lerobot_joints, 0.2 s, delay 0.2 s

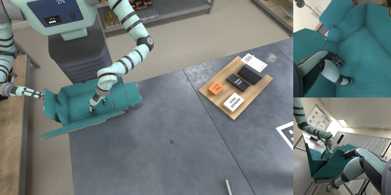R joints -6 30 10 122 117 -69 -27, 373 -204 860, 21 66 -72, 57 52 64, 81, tips 13 -11 103, 18 92 103, 4 90 105. L joints 46 33 -45 101 75 -74 13, 473 35 775, 0 0 -100, -44 90 0, 46, tips 13 -11 105, 18 -69 106, 3 -70 106. Torso joints 205. Base. Camera 868 176 1483, -46 14 -88, 31 95 -2
{"right_j1.pos": -6.0, "right_j2.pos": 29.6, "right_j3.pos": 10.1, "right_j4.pos": 122.4, "right_j5.pos": 117.4, "right_j6.pos": -69.2, "right_j7.pos": -27.1, "right_grip.pos": 100, "right_thumb_x.pos": 12.7, "right_thumb_y.pos": -10.9, "right_thumb_z.pos": 103.1, "right_index_x.pos": 18.4, "right_index_y.pos": 91.9, "right_index_z.pos": 103.2, "right_middle_x.pos": 3.5, "right_middle_y.pos": 90.3, "right_middle_z.pos": 104.8, "left_j1.pos": 45.9, "left_j2.pos": 33.5, "left_j3.pos": -44.7, "left_j4.pos": 101.0, "left_j5.pos": 74.7, "left_j6.pos": -74.3, "left_j7.pos": 13.4, "left_grip.pos": 57, "left_thumb_x.pos": 12.7, "left_thumb_y.pos": -10.7, "left_thumb_z.pos": 105.2, "left_index_x.pos": 17.5, "left_index_y.pos": -68.9, "left_index_z.pos": 106.0, "left_middle_x.pos": 3.2, "left_middle_y.pos": -69.9, "left_middle_z.pos": 105.6, "t1.pos": 205.1, "forward.pos": 0.0, "left.pos": 0.0, "turn_left.pos": 0.0}

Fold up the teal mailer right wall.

{"right_j1.pos": -5.4, "right_j2.pos": 29.8, "right_j3.pos": 6.9, "right_j4.pos": 126.4, "right_j5.pos": 110.5, "right_j6.pos": -65.9, "right_j7.pos": -19.6, "right_grip.pos": 100, "right_thumb_x.pos": 12.7, "right_thumb_y.pos": -11.7, "right_thumb_z.pos": 103.0, "right_index_x.pos": 19.0, "right_index_y.pos": 91.5, "right_index_z.pos": 103.1, "right_middle_x.pos": 3.2, "right_middle_y.pos": 89.7, "right_middle_z.pos": 105.3, "left_j1.pos": 45.5, "left_j2.pos": 33.0, "left_j3.pos": -45.2, "left_j4.pos": 99.6, "left_j5.pos": 74.1, "left_j6.pos": -74.0, "left_j7.pos": 12.7, "left_grip.pos": 52, "left_thumb_x.pos": 14.7, "left_thumb_y.pos": -14.7, "left_thumb_z.pos": 104.4, "left_index_x.pos": 18.5, "left_index_y.pos": -67.9, "left_index_z.pos": 106.0, "left_middle_x.pos": 2.9, "left_middle_y.pos": -70.0, "left_middle_z.pos": 107.1, "t1.pos": 204.3, "forward.pos": 0.0, "left.pos": -0.2, "turn_left.pos": 0.0}
